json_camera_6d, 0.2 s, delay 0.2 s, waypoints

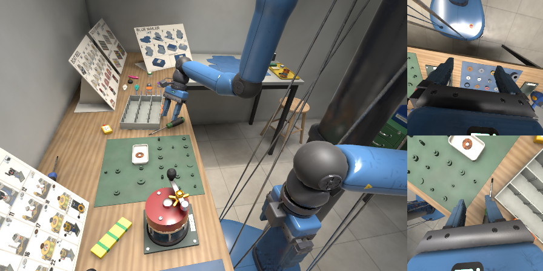R -152 -88 983, -32 92 24, -84 -39 37, 45. L 159 221 480, -9 79 61, 21 61 -76, 94. Base. Camera 645, 9 -79 -61
{"right": {"position": [-0.152, -0.088, 0.983], "rotation": [-0.433, 0.086, -0.897, -0.844, -0.389, 0.370], "gripper": 0.045}, "left": {"position": [0.159, 0.221, 0.480], "rotation": [0.974, -0.056, 0.218, 0.206, 0.615, -0.761], "gripper": 0.094}, "base": [0.000, 0.000, 0.000]}

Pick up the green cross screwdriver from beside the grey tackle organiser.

{"right": {"position": [-0.160, -0.105, 1.035], "rotation": [-0.588, -0.079, -0.805, -0.674, -0.503, 0.542], "gripper": 0.045}, "left": {"position": [0.159, 0.222, 0.480], "rotation": [0.974, -0.056, 0.218, 0.206, 0.614, -0.762], "gripper": 0.094}, "base": [0.000, 0.000, 0.000]}
